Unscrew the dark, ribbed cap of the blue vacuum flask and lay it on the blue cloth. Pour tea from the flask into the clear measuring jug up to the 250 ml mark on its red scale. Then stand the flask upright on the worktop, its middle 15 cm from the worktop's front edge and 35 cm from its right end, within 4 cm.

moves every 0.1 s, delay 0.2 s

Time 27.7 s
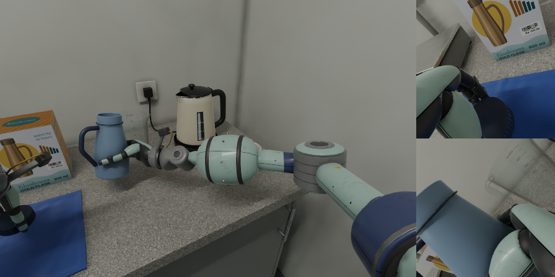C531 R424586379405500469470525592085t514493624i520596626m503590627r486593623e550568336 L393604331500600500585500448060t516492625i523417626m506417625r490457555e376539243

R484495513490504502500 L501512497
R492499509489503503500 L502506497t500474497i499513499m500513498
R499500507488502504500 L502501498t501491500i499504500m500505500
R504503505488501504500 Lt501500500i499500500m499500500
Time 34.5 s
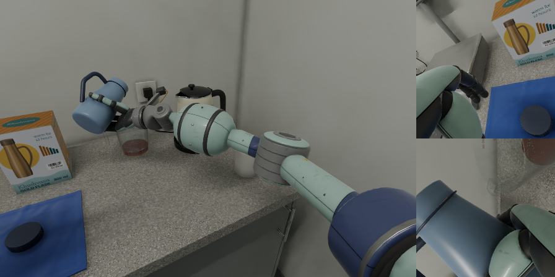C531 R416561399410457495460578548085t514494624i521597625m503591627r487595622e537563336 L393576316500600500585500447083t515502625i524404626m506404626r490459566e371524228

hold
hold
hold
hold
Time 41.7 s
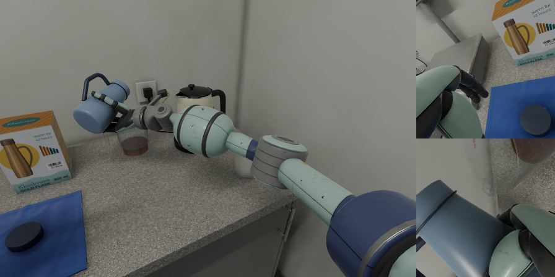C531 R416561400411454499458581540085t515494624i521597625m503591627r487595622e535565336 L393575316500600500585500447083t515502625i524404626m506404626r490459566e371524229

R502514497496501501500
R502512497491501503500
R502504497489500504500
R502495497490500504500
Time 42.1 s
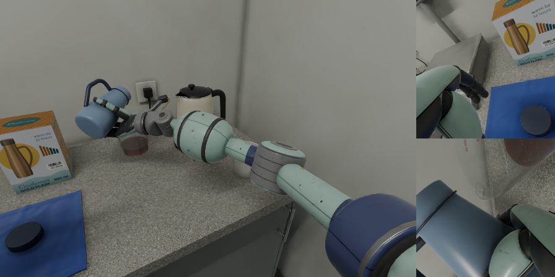C531 R417567400412453501457582537085t515494624i521597625m503591627r487595622e535569334 L393575316500600500585500447083t515502625i524404626m506404626r490459566e371524229

R503491498490500503500
R503491499490500503500
R503492499494501502500
hold
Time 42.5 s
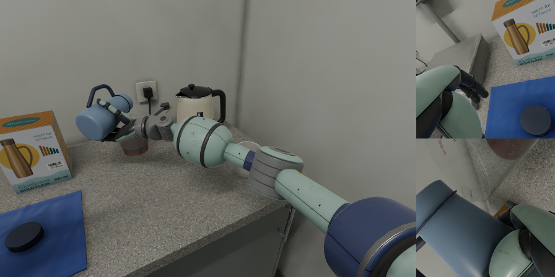C531 R417567401415449509452585523085t515494624i521597625m503591627r487595622e534569334 L393575316500600500585500447083t515502625i524404626m506404626r490459566e371524229

R501498495507500497500
R501500494515500495500
R501494494518500494500
R501485495518500494500
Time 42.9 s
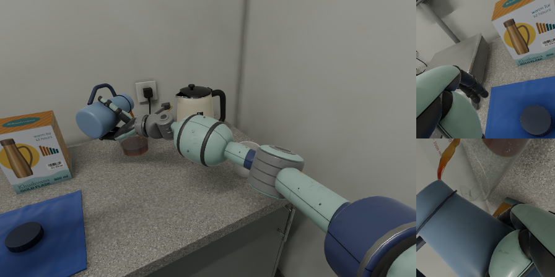C531 R417568401414450508453584526085t515494624i521597625m503591627r487595622e534570334 L393575316500600500585500447083t515502625i524404626m506404626r490459566e371524229

R502480496512500496500
R502482496
hold
R502494496
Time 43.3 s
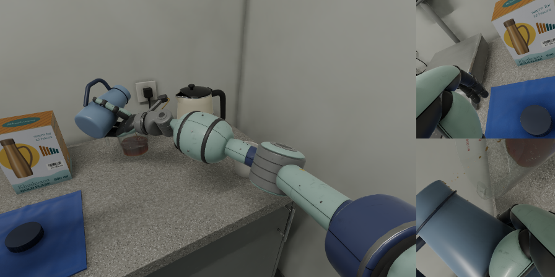C531 R416564400411455498458580542085t515494624i521597625m503591627r487595622e535566335 L393575316500600500585500447083t515502625i524404626m506404626r490459566e371524229

hold
R502495497
hold
hold
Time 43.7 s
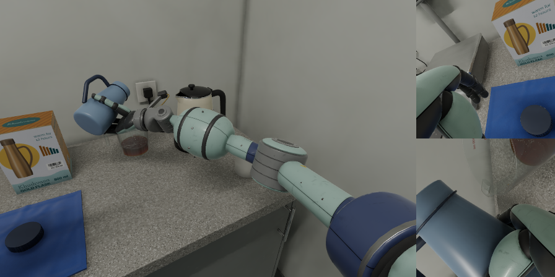C531 R416563400411455498458581542085t515494624i521597625m503591627r487595622e535566335 L393576316500600500585500447083t515502625i524404626m506404626r490459566e371524229

hold
hold
hold
hold
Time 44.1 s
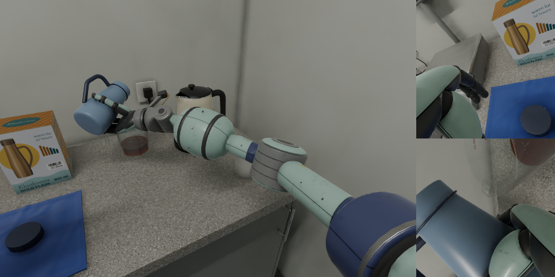C531 R416562400411455498458580542085t515494624i521597625m503591627r487595622e535566336 L393575316500600500585500447083t515502625i524404626m506404626r490459566e371524229

hold
hold
hold
hold
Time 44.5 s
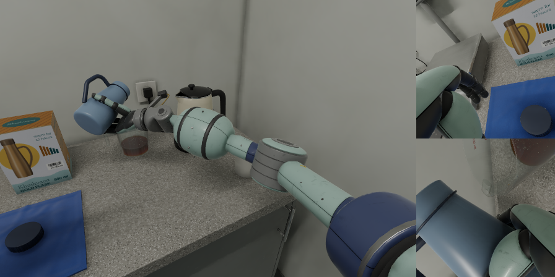C531 R416562400411455498458580542085t515494624i521597625m503591627r487595622e535566335 L393575316500600500585500447083t515502625i524404626m506404626r490459566e371524229

hold
hold
hold
hold
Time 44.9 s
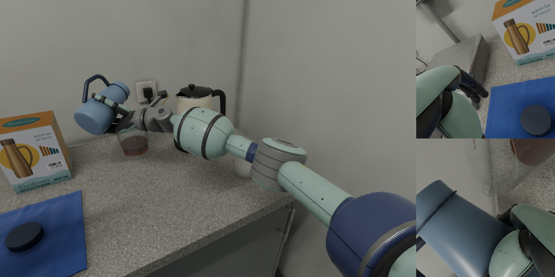C531 R416562400411455498458580542085t515494624i521597625m503591627r487595622e535566335 L393575316500600500585500447083t515502625i524404626m506404626r490459566e371524229

hold
hold
hold
hold
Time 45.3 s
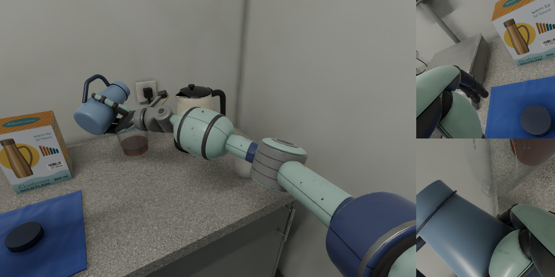C531 R416562400411455498458580542085t515494624i521597625m503591627r487595622e535566335 L393575316500600500585500447083t515502625i524404626m506404626r490459566e371524229

hold
R501499495504501499500
R501503493508501497500
R500508491513501496500
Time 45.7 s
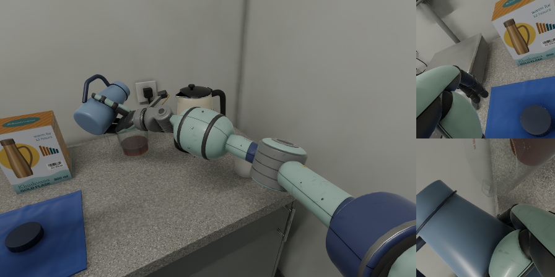C531 R416562400411455498458580543085t515494624i521597625m503591627r487595622e535566335 L393575316500600500585500447083t515502625i524404626m506404626r490459566e371524229

R500510489516501495500
R499514488518501495500
R499514489519501495500e486513493
R499518488518501494500e485515492
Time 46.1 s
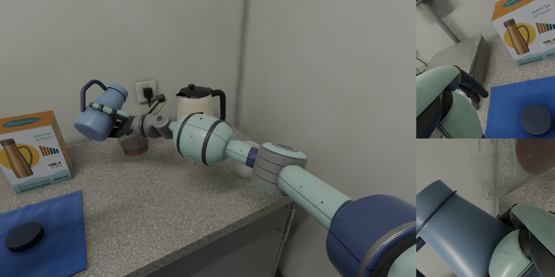C531 R415568397408462490464572559085t515494624i521597625m503591627r487595622e536570334 L393575316500600500585500447083t515502625i524404626m506404626r490459566e371524229

R499517489518501494500e484518490 L501499498
R499517488519500493500e483518490
R500512487519500493500e486516491
R500503486518501494500e491507495
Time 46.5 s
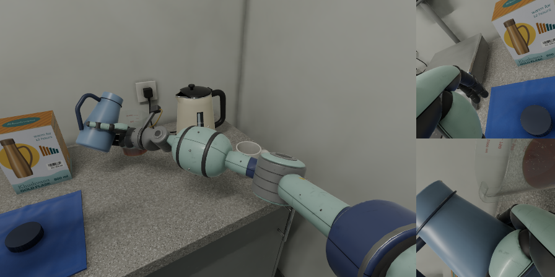C531 R414579393405474482470556577085t514494624i521597625m503591627r487595622e536575332 L393575316500600500585500447083t515502625i524404626m506404626r490459566e371524229

R502496485517501495500e495497501
R505491486513501496500e500489504
R508491487507502497500
R507491487504502498500
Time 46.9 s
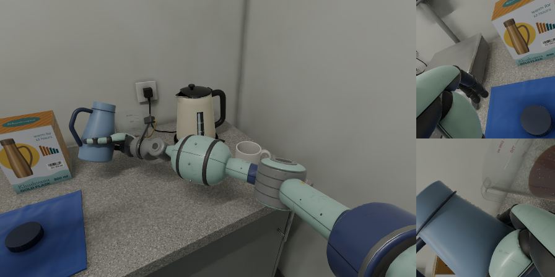C531 R414583389403487478474537589085t514494624i521597625m503591627r487595622e539572334 L393576316500600500585500447083t515502625i524404626m506404626r490459566e371524229

R509492489504502498500e497477506
R510494490504502498500
R513495491505503497500
R522497490505506496500
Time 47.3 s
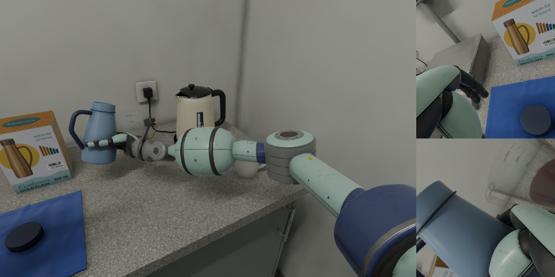C531 R418583388402492481479531593085t514494624i521597625m503591627r487595622e543557338 L393576316500600500585500447083t515502625i524404626m506404626r490459566e371524229

R533497490505509496500
R540499488505511496500
R545501487506512495500
R549501487507513495500
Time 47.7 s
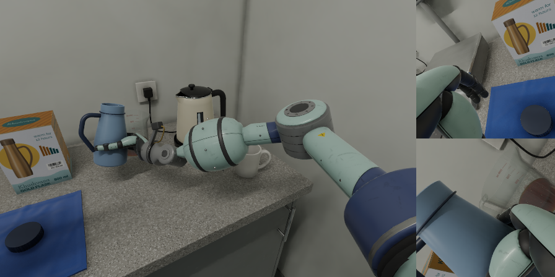C531 R429584385400498491491526596085t514494624i521597625m503591627r487595622e551543339 L393576316500600500585500447083t515502625i524404626m506404626r490459566e371524229

R550501486507513495500
R550502486507513495500e529505496
R550502486507513495500e530515495
R549503486507512495500e531521494
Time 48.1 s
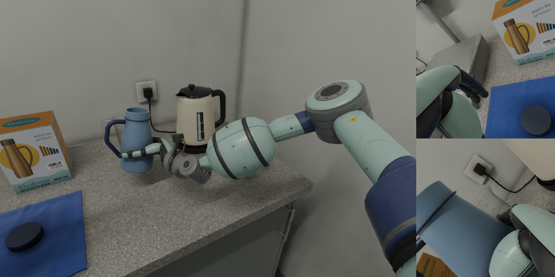C531 R450585381401506512513516598085t514494624i521597625m503591627r487595622e566539337 L393575316500600500585500447083t515502625i524404626m506404626r490459566e371525229

R546501487507512495500e528521492
R543508488506511496500e521522492
R536514489505509497500e516523493
R528516492504507498500e509521495
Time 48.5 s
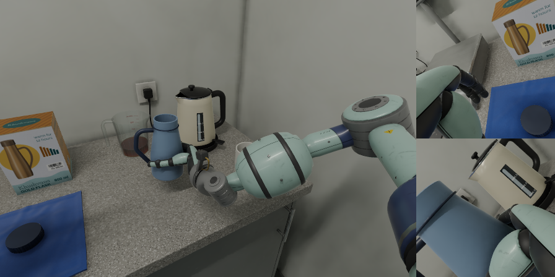C531 R471588377406513532533504594085t514494624i521597625m503591627r487595622e581547333 L393576316500600500585500447083t515502625i524404626m506404626r490459566e371525229

R522522493503505498500
R516520495502503499500
R511518496
R506513497501501500500t503536502r500495500
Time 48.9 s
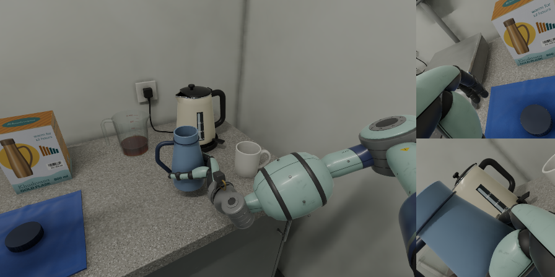C531 R483597374410514542542498591085t514494624i521597625m503591627r487595622e586554330 L393575316500600500585500447083t515502625i524404626m506404626r490459566e371524229

R502508497
R500504498
hold
hold
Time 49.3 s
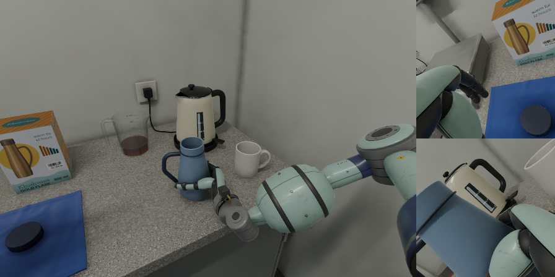C531 R485602374411514544544497590085t514494624i521597625m503591626r487595622e585557330 L393575316500600500585500447083t515502625i524404626m506404626r490459566e371524229

R501498498
hold
hold
hold
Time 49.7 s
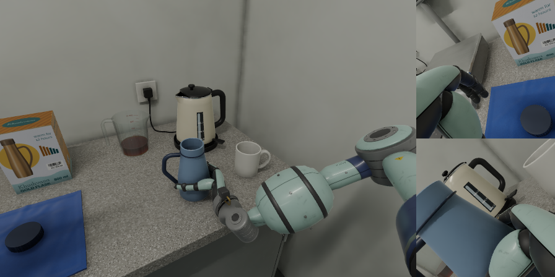C531 R485603374411514544544497590085t515494624i521597625m503591626r487595622e585557330 L393576316500600500585500447083t515502625i524404626m506404626r490459566e371524229

R500499499
hold
hold
R501500498t500529503i500485502m501485498
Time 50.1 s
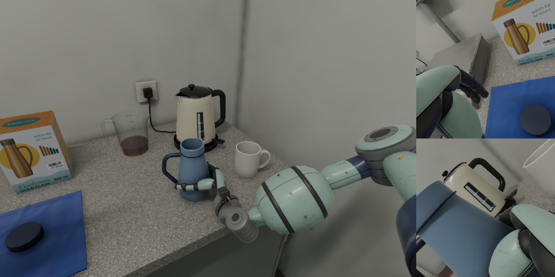C531 R485603374411514544544497590085t515494624i521597625m503591626r487595622e585557330 L393576316500600500585500447083t515502625i524404626m506404626r490459566e371524229

Rt500511502i500494501m500494500r500499500
Rt500500499i500501500m500501500r500501500
hold
Rt499500500m500501500r500501500
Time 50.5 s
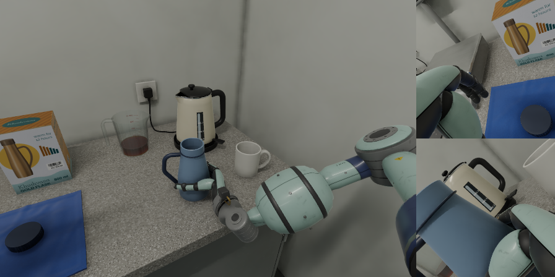C531 R485603374411514544544497590087t515492624i521597625m503592627r487595621e585557331 L393576316500600500585500447083t515502625i524404626m506404626r490459566e371524229

Rt499499500i500500501m500501500r500502500
R500499498t499498499i500501501m500503500r500503500
Rt500492497i500506499m500508500r500508500
Rt504487493i500512495m501514498r500514498
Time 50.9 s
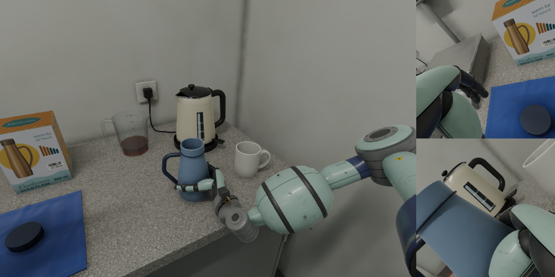C531 R485603374411514544544497590092t515490623i521601625m503593627r487597622e585557331 L393575316500600500585500447083t515502625i524404626m506404626r490459566e371524229

Rt503482488i500511494m501516495r501515495
Rt497485489i500510494m501514494r501511495
Rt494491491i500508495
Ri500501499m501500500r500501499
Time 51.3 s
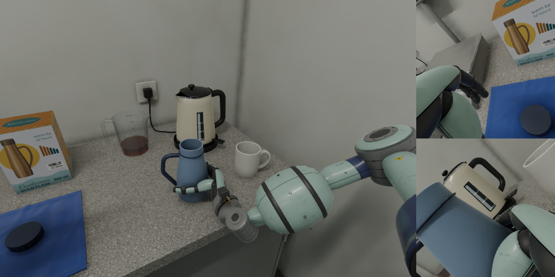C531 R485603374411514544544497590096t519471614i521611622m503610623r487612618e585557331 L393575316500600500585500447083t515502625i524404626m506404626r490459566e371524229

Rt500504502i500489504m500495502r500496502
Rt502505505m500495502r500492505
Rt502506505r500490505
R501499498t500504503i501500500r500492503
